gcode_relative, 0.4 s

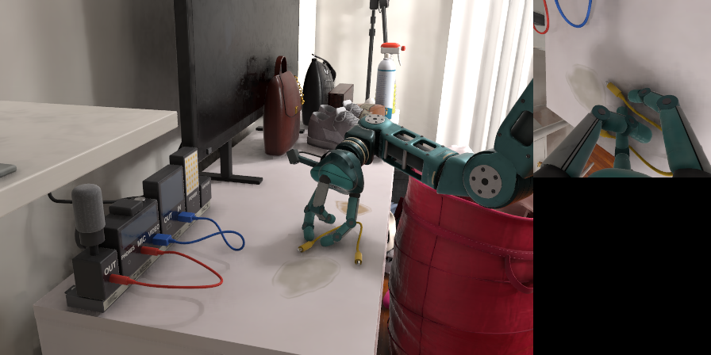R 370 -272 19, 49 31 -82, -69 -45 -57, 28, tips 0 30 107, 17 10 152, -16 9 152. Base. Camera 688 457 405, -28 -90 -33, -96 30 0

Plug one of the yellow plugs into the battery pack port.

G91 G1 X0.6 Y-0.1 Z-3.3 A0.0 B0.0 C0.0 S32.4
M100 (index) 0.1 -0.2 2.5
M100 (middle) -2.7 2.0 3.6
